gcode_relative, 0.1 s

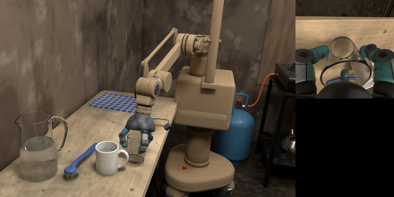R 213 833 65, 7 32 -94, 45 83 32, 70, tips 0 -46 119, 38 22 119, -41 24 119. Camera -14 1713 592, 20 -91 -35, -97 -23 4

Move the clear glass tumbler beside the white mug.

G91 G1 X0.1 Y0.0 Z0.0 A0.0 B0.0 C0.0 S56.0
